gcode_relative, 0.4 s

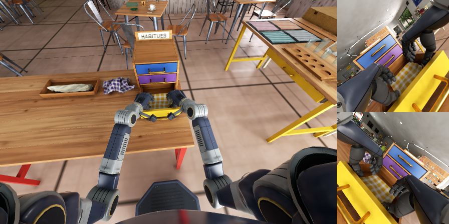R 571 -68 104, 42 17 -89, 83 34 45, 26, tips 15 27 125, 21 67 125, 4 67 125, -13 68 121, -27 70 110. L 572 51 102, 43 -17 -89, -82 33 -46, 24, tips 15 -28 124, 21 -67 125, 4 -67 125, -12 -68 121, -28 -70 109. Base. Head -6 54. Camera 106 -7 662, 58 -6 -81, -10 -100 0

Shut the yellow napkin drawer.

T1 G91 G1 X-10.9 Y-0.9 Z12.1 A0.0 B0.0 C0.0 S29.0
T1 M100 (thumb) -0.1 -1.4 0.0
T1 M100 (index) 0.1 1.0 0.0
T1 M100 (middle) 0.0 1.0 -0.1
T1 M100 (ring) 0.0 2.0 0.0
T1 M100 (little) 0.1 2.0 0.0
T2 G91 G1 X-11.2 Y0.5 Z12.3 A0.0 B0.0 C0.0 S29.0
T2 M100 (thumb) 0.8 1.2 -0.1
T2 M100 (index) 0.0 -0.9 0.0
T2 M100 (middle) 0.0 -2.0 -0.1
T2 M100 (ring) 0.0 -1.9 0.0
T2 M100 (little) 0.0 -1.4 0.0
